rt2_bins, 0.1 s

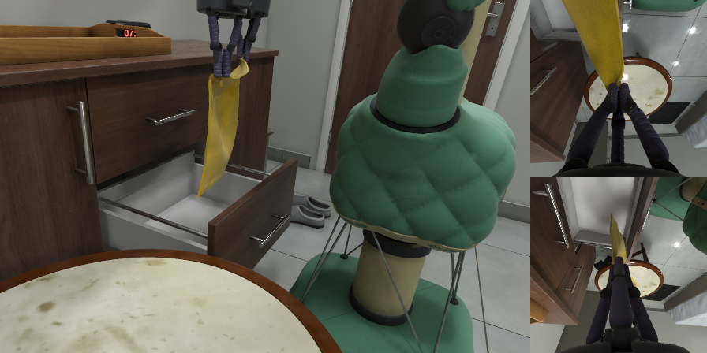R 418 122 829, 2 16 -99, -75 -65 -12, 5. L 348 333 822, -6 8 -99, -87 -49 1, 5. Camera 2 898 912, 36 -84 -40, -90 -43 9

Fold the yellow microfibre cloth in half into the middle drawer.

0 128 114 123 122 130 121 255 139 116 123 125 126 121 245
